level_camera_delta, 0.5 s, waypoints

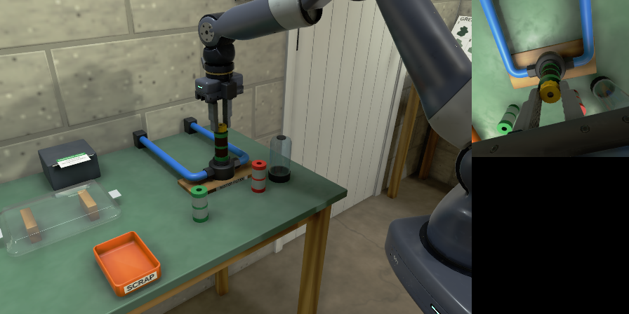R -39 351 841, 0 100 0, 75 0 66, 28. Base. Camera 1305, 0 47 89, 100 1 0

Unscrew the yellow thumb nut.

R499500499500540500517 B500500500
